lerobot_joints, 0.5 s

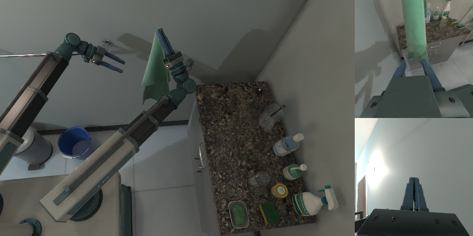R joints 48 89 88 127 -80 103, 608 -501 1436, 70 41 59, 65 -71 -28, 3. L joints -24 161 155 58 -80 -84, 665 -315 1170, -18 -83 -53, -98 21 0, 45. Torso joints 808. Camera -75 -442 2075, 43 -12 -90, -12 -99 7
{"right_j1.pos": 47.6, "right_j2.pos": 89.2, "right_j3.pos": 88.0, "right_j4.pos": 126.6, "right_j5.pos": -80.1, "right_j6.pos": 102.8, "right_grip.pos": 3, "left_j1.pos": -23.6, "left_j2.pos": 161.0, "left_j3.pos": 155.2, "left_j4.pos": 57.6, "left_j5.pos": -80.3, "left_j6.pos": -83.9, "left_grip.pos": 56, "t1.pos": 807.8}

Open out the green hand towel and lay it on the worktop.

{"right_j1.pos": 47.6, "right_j2.pos": 88.8, "right_j3.pos": 87.5, "right_j4.pos": 126.6, "right_j5.pos": -80.1, "right_j6.pos": 102.7, "right_grip.pos": 1, "left_j1.pos": -23.6, "left_j2.pos": 161.0, "left_j3.pos": 155.2, "left_j4.pos": 57.8, "left_j5.pos": -80.3, "left_j6.pos": -83.9, "left_grip.pos": 56, "t1.pos": 807.8}
